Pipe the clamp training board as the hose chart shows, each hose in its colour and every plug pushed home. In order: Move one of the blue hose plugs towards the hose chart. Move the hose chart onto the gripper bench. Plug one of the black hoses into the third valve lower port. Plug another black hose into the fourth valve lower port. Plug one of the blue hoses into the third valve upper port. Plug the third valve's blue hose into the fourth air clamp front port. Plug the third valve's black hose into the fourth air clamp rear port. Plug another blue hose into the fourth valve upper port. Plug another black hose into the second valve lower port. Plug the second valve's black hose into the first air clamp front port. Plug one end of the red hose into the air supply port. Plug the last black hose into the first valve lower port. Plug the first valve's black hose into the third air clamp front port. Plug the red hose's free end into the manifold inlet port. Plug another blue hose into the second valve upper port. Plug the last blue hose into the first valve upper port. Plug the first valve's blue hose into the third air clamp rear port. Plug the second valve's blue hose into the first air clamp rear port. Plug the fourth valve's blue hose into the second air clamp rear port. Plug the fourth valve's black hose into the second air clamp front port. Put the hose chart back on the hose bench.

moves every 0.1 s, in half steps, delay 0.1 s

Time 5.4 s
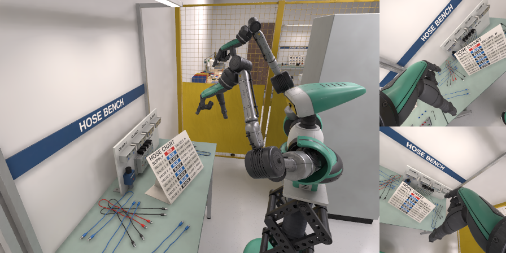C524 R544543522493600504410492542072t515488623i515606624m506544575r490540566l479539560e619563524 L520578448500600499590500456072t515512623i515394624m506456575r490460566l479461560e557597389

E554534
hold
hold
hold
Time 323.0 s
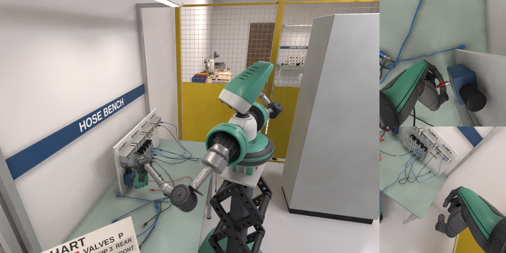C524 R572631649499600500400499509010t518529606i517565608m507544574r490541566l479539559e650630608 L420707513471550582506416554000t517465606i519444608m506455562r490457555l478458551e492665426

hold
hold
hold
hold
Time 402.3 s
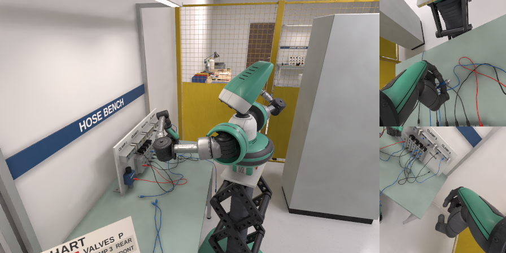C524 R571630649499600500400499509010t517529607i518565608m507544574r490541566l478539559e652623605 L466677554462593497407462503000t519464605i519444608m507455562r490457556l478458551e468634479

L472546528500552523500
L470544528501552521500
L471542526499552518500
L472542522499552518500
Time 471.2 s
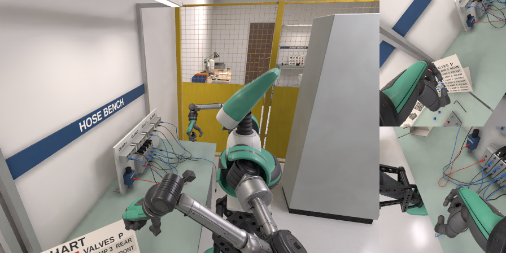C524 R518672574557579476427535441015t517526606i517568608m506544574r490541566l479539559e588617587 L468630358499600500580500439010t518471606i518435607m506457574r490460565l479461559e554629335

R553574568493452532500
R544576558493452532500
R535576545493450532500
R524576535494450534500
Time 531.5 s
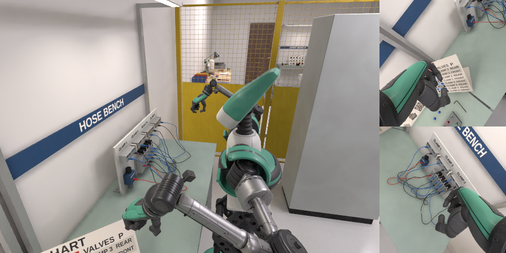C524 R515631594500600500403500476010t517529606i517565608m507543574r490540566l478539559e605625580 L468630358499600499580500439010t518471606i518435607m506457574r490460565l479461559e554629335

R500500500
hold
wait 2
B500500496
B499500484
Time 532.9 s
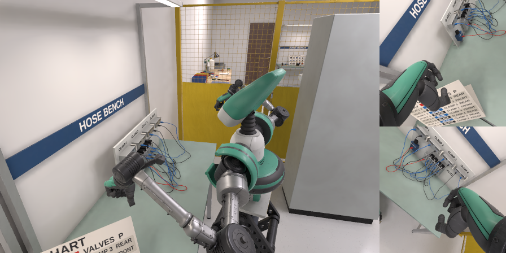C524 R562631600500600500400500507010t517529606i517565608m507543574r490540566l478539559e644625559 L444630391499600500557500418010t518471606i518435607m506457574r490460565l479461559e520629343

B498500477
hold
hold
hold
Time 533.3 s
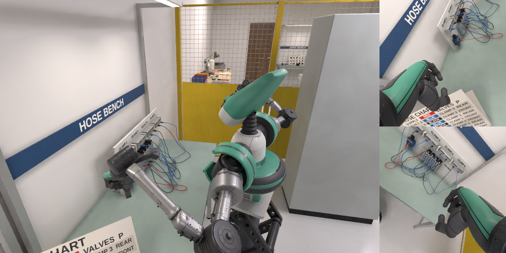C524 R568631600499600500401499511010t517529606i517565608m507543574r490540566l478539559e648625556 L442630396499600500554500416010t518471606i518435607m506457574r490460565l479461559e515629344

hold
hold
hold
E510498
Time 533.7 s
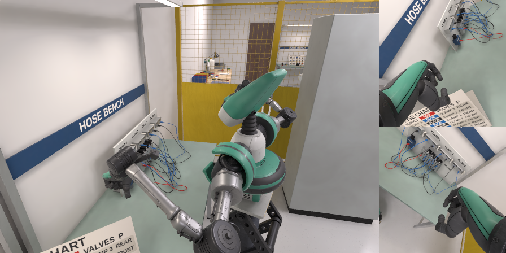C524 R568631600500600500401500511010t517529606i517565608m507543574r490540566l478539559e648625556 L442630396499600500554500416010t518471606i518435607m506457574r490460565l479461559e515629344

E534495
E568490
E602485
E626481
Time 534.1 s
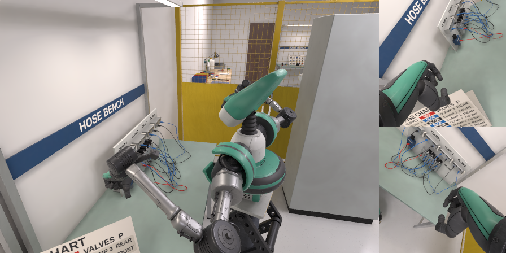C524 R568631600500600500401500511010t517529606i517565608m507543574r490540566l478539559e648625556 L442630396499600500554500416010t518471606i518435607m506457574r490460565l479461559e516629344

E636480
E629481
E606484
E570490
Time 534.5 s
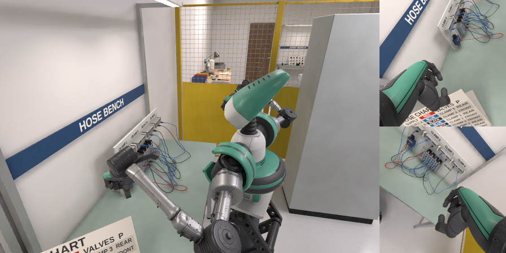C524 R568631600500600500401500511010t517529606i517565608m507543574r490540566l478539559e648625556 L442630396499600500554500416010t518471606i518435607m506457574r490460565l479461559e516629344

hold
hold
hold
hold
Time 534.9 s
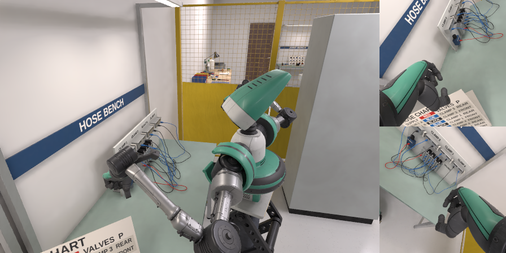C524 R568631600500600500401500511010t517529606i517565608m507543574r490540566l478539559e648625556 L442630396499600500554500416010t518471606i518435607m506457574r490460565l479461559e516629344

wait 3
Lt500502503i499498504m500500502r500500501
Lt500510512i498487514m499498516r500503508l500501503
Lt501525518i498473517m498479540r498495533l501502520
Lt499531514i502467510m498455546r496462553l498482543
Lt498528505i504476502m499446532r494436544l493446542
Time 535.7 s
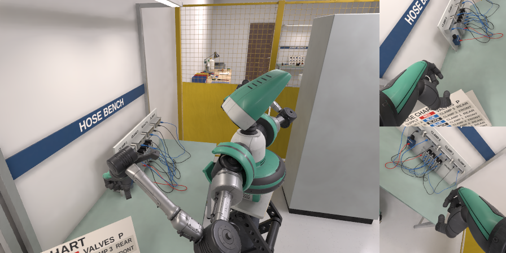C524 R568631600500600500401500511010t517529606i517565608m507543574r490540566l478539559e648625556 L442630396499600500554500416043t518488622i516412624m505448605r492460589l480464573e516629344

Lt497516499i504491500m500462511r499443521l490437521
Lt498509498i503496499m500479500r503471503l495456499
Li502498500m500489499r502488498l499481494
hold
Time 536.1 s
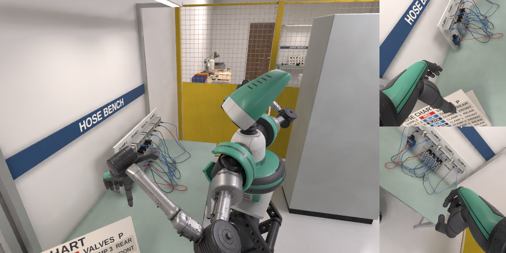C524 R568631600500600500401500511010t517529606i517565608m507543574r490540566l478539559e648625556 L442630396499600500554500416096t515511623i520396624m504398625r487398623l471401605e516629344

hold
L482492493t500490501i500510501m500507500r500504500l501502501
L465486486502502502500t500484501i500516501m500512500r500511500l501507504
L457482481507508509500t500484501i500514501m500512500r500512500l501507504
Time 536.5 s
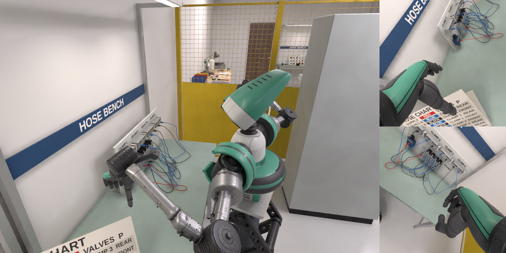C524 R568631600500600500401500511010t517529606i517565608m507543574r490540566l478539559e648625556 L440629395499600500554500416092t515507624i521401625m504398625r487396622l472398603e513628345

L459480481515514517500t500487500i500512500m500512500r500511500l500506503
L463472477524522528500t500486500i500512500m500512500r500511500l500508503
L466466476531528538500t500487500i500511500m500512500r500512500l500511503
L466466476533526542500t500494500i500505500m500512500r500511500l500512501e506522500
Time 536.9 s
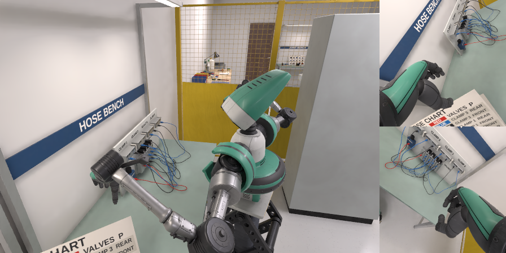C524 R568631600500600500401500511010t517529606i517565608m507543574r490540566l478539559e648625556 L431624391486598513541518411057t515488624i521418625m504414625r487412622l473409609e512629345

L465466480535522544500t500497500i500505500m500505500r500510500l500509500e504528502
L467464482535516546500t500498500m500505500r500505500e506530502
L469460482537512549500t500494499i500505499m500501499r500504500l500502499e508530503
L469460484537504549500t500501500i500501500m500502500l500499500e510532503
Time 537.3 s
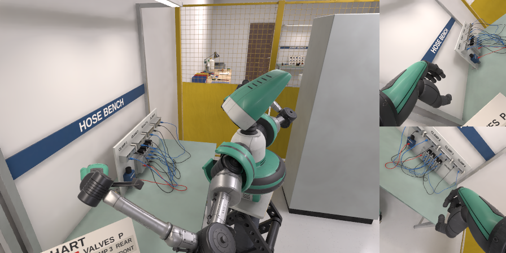C524 R568631600500600500401500511010t517529606i517565608m507543574r490540566l478539559e648625556 L424616388460582540517550415044t515482624i521424625m504423625r487423622l473421610e513635346

L469460486537498549500t500496500i500503500m500502500l500501500e510536505
L469460486535488548500t501488498i500507499m500504499e512542507
L469458486535482548500t500501500i500499500m500501500e513548509
L473460490533474544500e515552511
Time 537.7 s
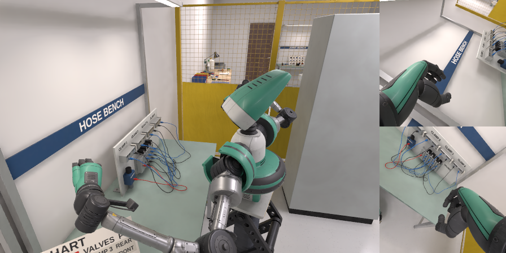C524 R568631600500600500401500511010t517529606i517565608m507543574r490540566l478539559e648624556 L417607385434552555499572431031t515474623i521430625m504426624r487424622l473422610e515643347

L474462494533468540500e515558515
L474460496530460534500e517554517
L474464498528454530500
L476466502525448522500
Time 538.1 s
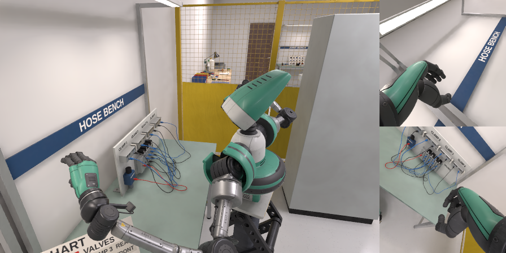C524 R568631600500600500401500511010t517529606i517565608m507543574r490540566l478539559e648625556 L410597383412520544492584447042t515482624i521425625m504425625r487424622l473423610e518653350

L478472503521446513500
L482476503516446505500
L486480503512448501500
L488482505510452497500e529396462
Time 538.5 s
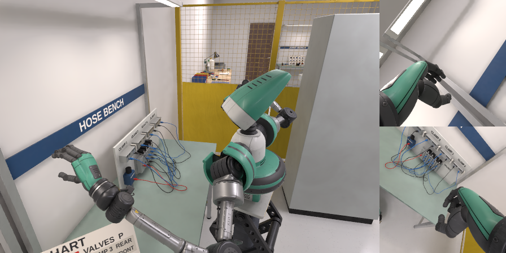C524 R568631600500600500401500511010t517529606i517565608m507543574r490540566l478539559e648625556 L405592382401509510503591458042t515482624i521425625m504425625r487424622l473423610e525648347

L487488507507456488500e512390471
L485494507505458482500
L481500509502456474500
L479502509500454466500
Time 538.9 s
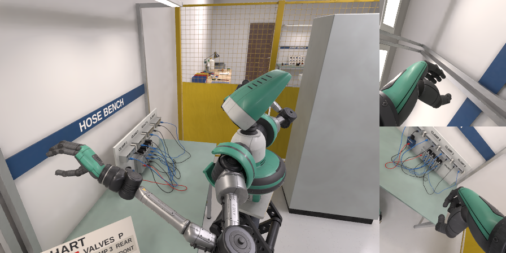C524 R568631600500600500401500511010t517529606i517565608m507543574r490540566l478539559e648625556 L403590381403517480523591467042t515482624i521425625m504425625r487424622l473423610e524627343

L480510507499456458500
L484514505497460452500
L486520505496468448500
L486524505494474443500
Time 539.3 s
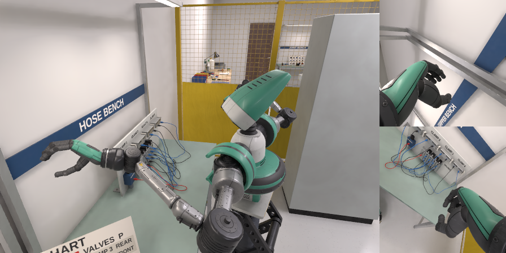C524 R568631600500600500401500511010t517529606i517565608m507543574r490540566l478539559e648625556 L399593381423543453558578478042t515482624i521425625m504425625r487424622l473423610e511618346

L484528503494482441500
L484534501494488439500
L486538499494496439500
L488540499494502439500
